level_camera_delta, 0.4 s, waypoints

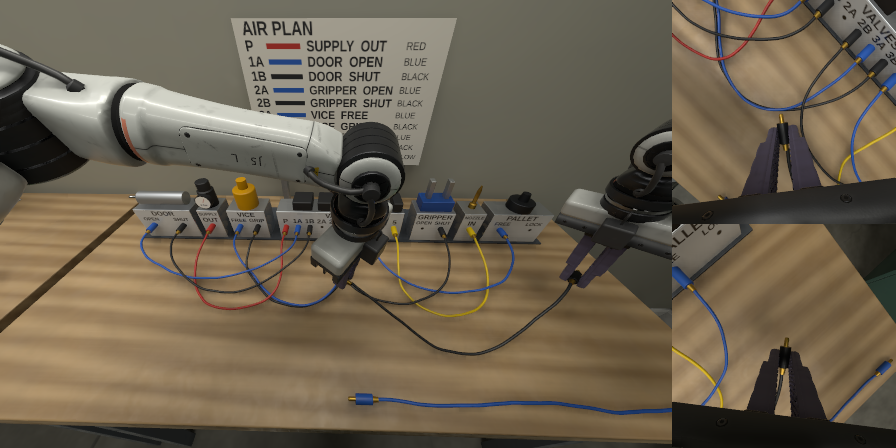R 457 355 257, 21 98 0, 61 -13 -78, 14. L 14 353 253, -7 98 19, 61 -11 79, 14. Base. Head 0 41. Camera 453, 0 66 75, 100 0 0

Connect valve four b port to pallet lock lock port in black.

R527498576495451492486 L557500582507552492486 B500500500
